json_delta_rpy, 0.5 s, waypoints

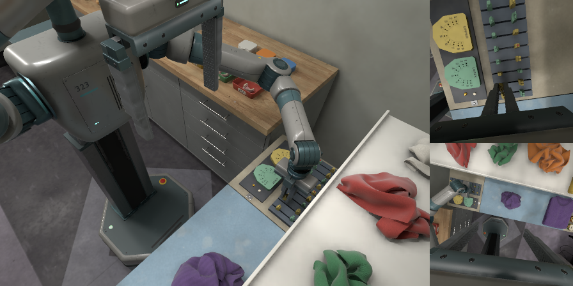R 521 -55 650, 0 0 -100, 0 -100 0, 128. L 655 264 58, 0 0 -100, 100 -8 0, 14. Base. Camera 750 -243 914, -41 48 -77, 76 65 0

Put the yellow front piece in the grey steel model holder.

{"right": {"position": {"x": -0.6, "y": 0.9, "z": 0.3}, "rotation": {"roll": 0.1, "pitch": -0.1, "yaw": 0.0}}, "left": {"position": {"x": -102.5, "y": 146.1, "z": 21.9}, "rotation": {"roll": 0.0, "pitch": 0.2, "yaw": 0.0}, "grip": 0.07}, "base": {"forward": -0.1, "left": -0.1, "turn_left": 0.0}}
